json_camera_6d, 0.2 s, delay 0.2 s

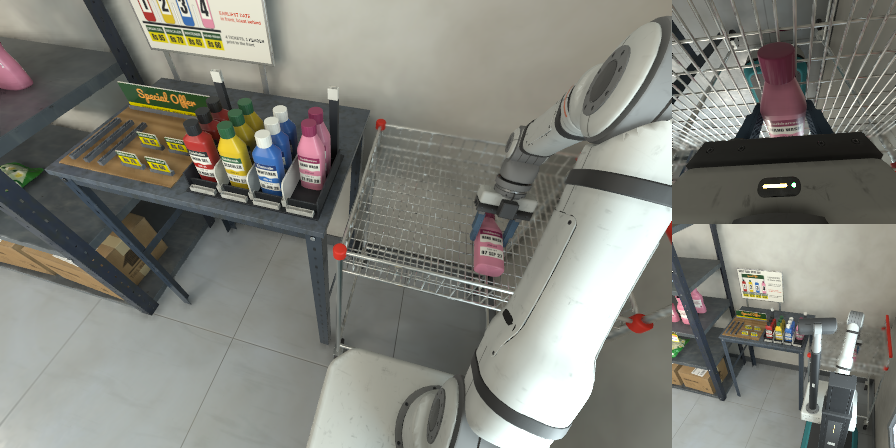R 364 33 718, -10 85 52, 96 22 -17, 58. Base. Camera 1413, 0 -61 -79
{"arm": {"position": [0.364, 0.033, 0.718], "rotation": [0.262, -0.479, 0.838, 0.959, 0.223, -0.173], "gripper": 0.058}, "base": [0.000, 0.000, 0.000]}

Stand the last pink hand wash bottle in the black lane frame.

{"arm": {"position": [0.364, 0.030, 0.713], "rotation": [0.262, -0.480, 0.837, 0.959, 0.223, -0.172], "gripper": 0.048}, "base": [0.000, 0.000, 0.000]}
